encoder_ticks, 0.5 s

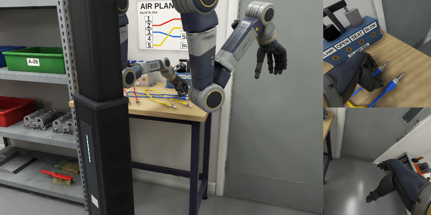R joints 9 16 10 126 9 -106 -14, 417 -267 1071, 0 0 -100, 100 0 0, 96, tips 15 -12 123, 21 106 124, 4 106 125, -13 107 122, -28 104 102. L joints 12 9 2 79 15 -50 4, 532 242 843, 9 -30 -95, -96 -29 0, 13, tips 17 -27 107, 17 -67 108, 6 -44 75, -10 -40 67, -21 -39 59. Torso joints 707. Base. Camera -486 -710 1276, 62 70 -34, 75 -67 -1
2149,2225,2161,3478,2152,847,1888,96,15,-12,123,21,106,124,4,106,125,-13,107,122,-28,104,102,2181,2149,2065,2946,2224,1480,2094,13,17,-27,107,17,-67,108,6,-44,75,-10,-40,67,-21,-39,59,707,0,0,2048

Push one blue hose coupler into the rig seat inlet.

2149,2225,2161,3478,2152,847,1888,96,15,-12,123,21,106,124,4,106,125,-13,107,122,-28,104,102,2177,2152,2063,2924,2225,1502,2094,9,17,-31,107,17,-63,108,6,-44,75,-10,-40,67,-21,-39,59,707,0,0,2048
